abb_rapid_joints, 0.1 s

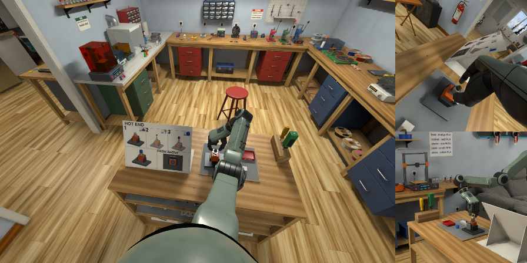R joints 31 49 50 36 -109 -102, 658 -222 138, 0 0 -100, 17 99 -1, 17, tips 20 31 149, 20 82 150, 8 52 89, -13 48 79. Torso joints 722. Base. Camera 111 -14 865, 69 -12 -71, -17 -98 0
MoveAbsJ [30.9,48.5,49.8,36.2,-109.4,-102.1], vmax, fine, tool0;
g_MoveTo 17.5;
Set_thumb [19.9,30.6,148.7];
Set_index [20.3,82.0,149.9];
Set_middle [8.2,52.4,88.7];
Set_ring [-13.3,48.3,79.3];
Set_torso [722.5];
Set_base [0.0,0.0,0.0];

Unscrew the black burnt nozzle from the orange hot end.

MoveAbsJ [32.1,42.1,62.2,38.0,-105.3,-86.2], vmax, fine, tool0;
g_MoveTo 17.6;
Set_thumb [20.2,31.3,148.8];
Set_index [20.1,81.8,149.8];
Set_middle [8.1,52.6,88.8];
Set_ring [-13.3,48.3,79.6];
